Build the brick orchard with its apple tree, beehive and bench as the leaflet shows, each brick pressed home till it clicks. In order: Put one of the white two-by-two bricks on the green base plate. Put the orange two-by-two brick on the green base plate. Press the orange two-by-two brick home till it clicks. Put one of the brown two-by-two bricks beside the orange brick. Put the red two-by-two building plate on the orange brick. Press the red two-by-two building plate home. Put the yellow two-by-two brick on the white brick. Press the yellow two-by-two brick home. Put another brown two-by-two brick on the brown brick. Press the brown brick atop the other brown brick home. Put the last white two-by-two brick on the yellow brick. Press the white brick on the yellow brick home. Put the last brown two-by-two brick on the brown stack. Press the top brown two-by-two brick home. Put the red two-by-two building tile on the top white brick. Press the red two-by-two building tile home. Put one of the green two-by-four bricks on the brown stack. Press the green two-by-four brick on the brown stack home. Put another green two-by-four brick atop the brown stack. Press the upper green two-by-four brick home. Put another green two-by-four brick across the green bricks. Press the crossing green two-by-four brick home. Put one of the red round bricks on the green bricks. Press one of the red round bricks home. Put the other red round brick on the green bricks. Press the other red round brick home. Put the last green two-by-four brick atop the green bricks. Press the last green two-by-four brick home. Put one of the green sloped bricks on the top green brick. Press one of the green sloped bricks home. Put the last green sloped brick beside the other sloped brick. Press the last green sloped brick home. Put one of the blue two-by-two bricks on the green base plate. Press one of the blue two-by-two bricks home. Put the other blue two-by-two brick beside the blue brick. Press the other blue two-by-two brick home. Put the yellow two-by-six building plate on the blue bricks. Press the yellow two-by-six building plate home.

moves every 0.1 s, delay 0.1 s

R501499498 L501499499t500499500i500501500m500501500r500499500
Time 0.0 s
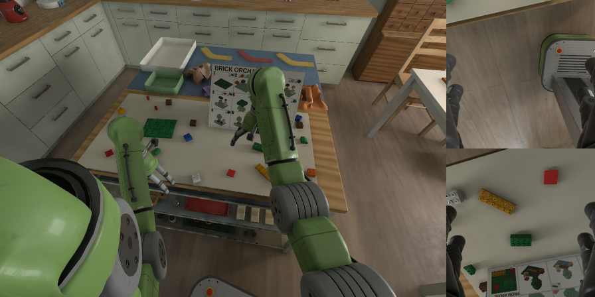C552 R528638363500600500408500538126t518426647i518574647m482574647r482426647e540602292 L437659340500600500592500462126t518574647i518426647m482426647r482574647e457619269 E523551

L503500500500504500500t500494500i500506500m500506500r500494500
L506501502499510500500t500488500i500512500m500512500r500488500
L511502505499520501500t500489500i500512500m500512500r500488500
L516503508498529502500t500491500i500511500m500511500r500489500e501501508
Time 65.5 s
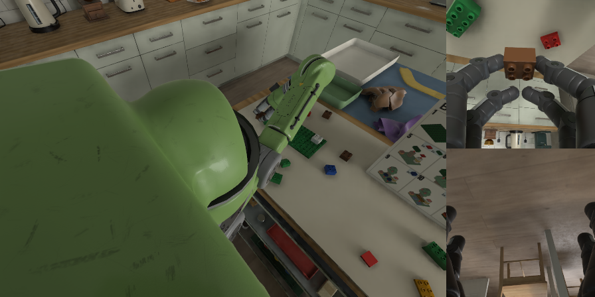C552 R615671136511598482587500550126t518426647i518574647m482574647r482426647e546637182 L536630395456585530445500417027t518520648i518477648m482491644r482510644e521603318 E567552

hold
hold
L504501500500501499500t500490497i500515495
L511502500500502499500i500516495m500501500r500499500
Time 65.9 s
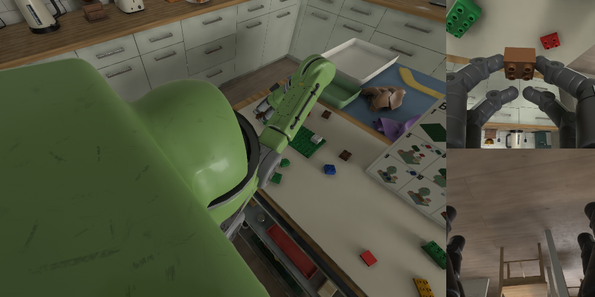C552 R615671136511598482587500550126t518426647i518574647m482574647r482426647e546637182 L537630395456585530444500417027t518520648i518477648m482491644r482510645e521603318 E567552

L524504501499504499500
L537506501498506498500
L547509501498508497500
L552512502498509496500
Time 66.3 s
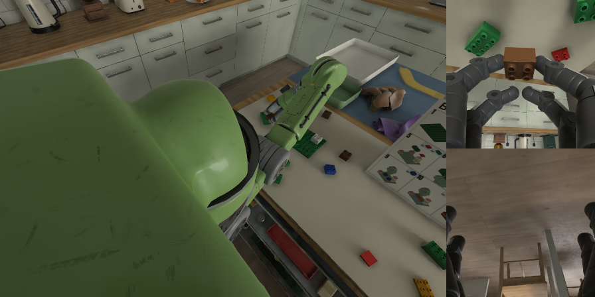C552 R615671136511598482587500550126t518426647i518574647m482574647r482426647e545637182 L552633396460586531438499422027t518520648i518477648m482491644r482510644e528600321 E567552

L553515502498509496500i500515496m500499500r500501500
L549518502498509496500t500491497i500514496
L538522501499508496500
L526523500499506497500
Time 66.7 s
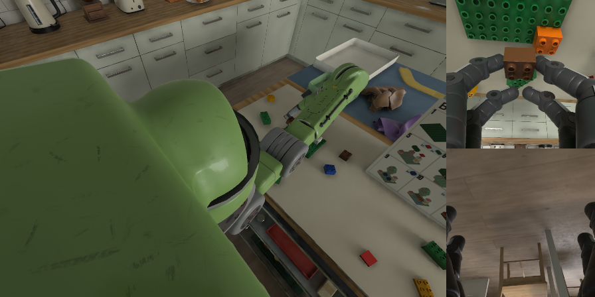C552 R615671136511598482587500550126t518426647i518574647m482574647r482426647e545637182 L572641397467589532429500429027t518520648i518477648m482491644r482510644e537598324 E567552

L513519500500504498500i500515495
L504512500500502498500t500490497i500516495m500501500r500499500
L500506499
L499502499
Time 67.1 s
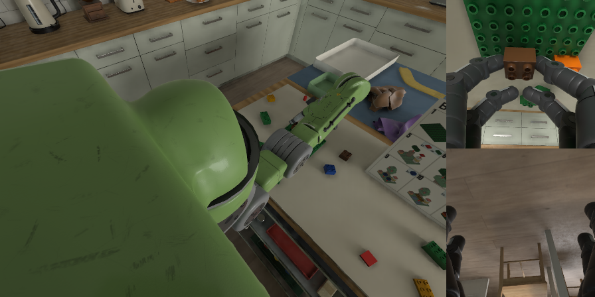C552 R615671136511598482587500550126t518426647i518574647m482574647r482426647e545637182 L576647397470590533427500432027t518520648i518477648m482491644r482510645e538600324 E567552

hold
Li500515495
Lm500499500r500501500
Lt500491497i500514496
L498500500
hold
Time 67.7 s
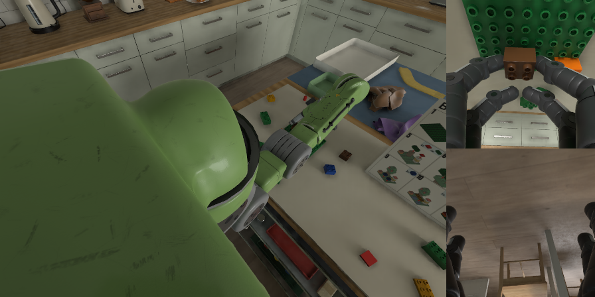C552 R615671136511598482587500550126t518426647i518574647m482574647r482426647e545637182 L576648397470590533427501432027t518520648i518477648m482491644r482510645e538600324 E567552

Lt500490497i500516495m500501500r500499500
Lt500489497
Lm500502499r500498499
Lm500501500
L500499499t500490497i500515495m500499500r500501500
L502500499501501500500t500491497i500514496m500498501r500502501
L504500498501501501500i500513496r500503501
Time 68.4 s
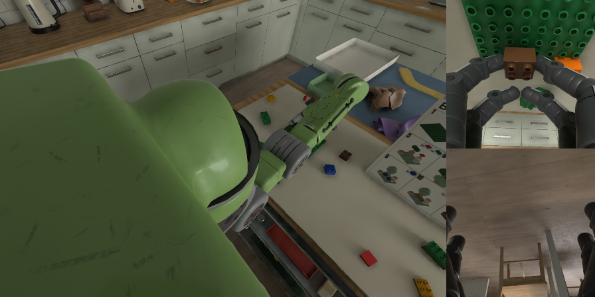C552 R615671136511598482587500550126t518426647i518574647m482574647r482426647e545637182 L576648397470590533427501432027t518520648i518477648m482491644r482509644e538601324 E567552

L504500497501501501500t500492497m500498501
L503499498
Lt500491497
Lt500489497i500516495m500502499r500497499
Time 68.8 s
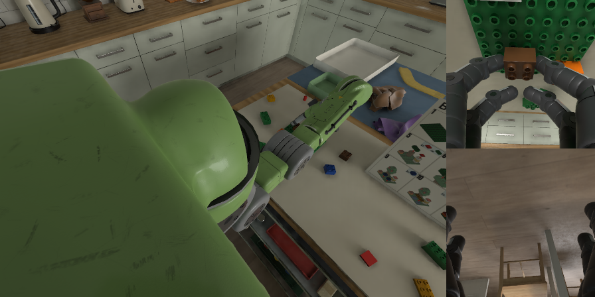C552 R615671136511598482587500550126t518426647i518574647m482574647r482426647e545637182 L577648396470589534426501433027t518520648i518477648m482490645r482512645e539600323 E567552

Lt500488496i500518494m500504498r500496498
Lr500496498
L499500499r500498499
L499502499500501500500t500489496i500517494
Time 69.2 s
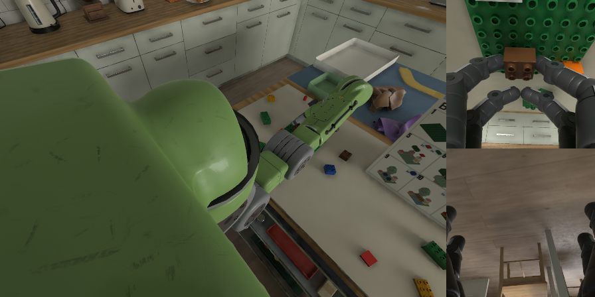C552 R615671136511598482587500550126t518426647i518574647m482574647r482426647e545637182 L578648396470589534426501433027t518520648i518477648m482493643r482508643e539601323 E567552

L499503499
L499503499
L499503499
L499503500t500488496i500518494m500501500r500499500
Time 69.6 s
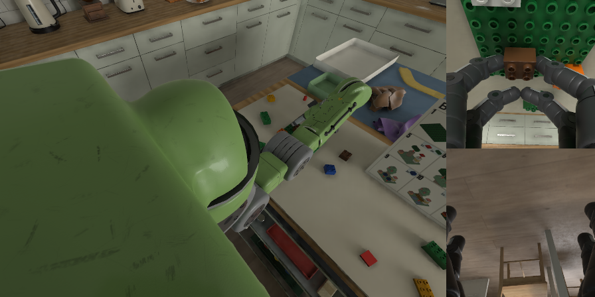C552 R615671136511598482587500550126t518426647i518574647m482574647r482426647e545637182 L578650396470589535425501434027t518520648i518478648m482493643r482508643e539601323 E567552

L499503500
hold
Li500513496
Lt500491497m500499500r500501500
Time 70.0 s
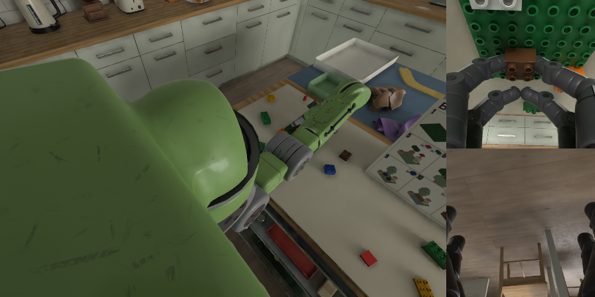C552 R615671136511598482587500550126t518426647i518574647m482574647r482426647e545637182 L578650396470589535425501434021t518518647i518481647m482493644r482508643e539602323 E567552

Li500512496
L498501500t500492498i500511497r500502501
Lm500499501
Lt500492497
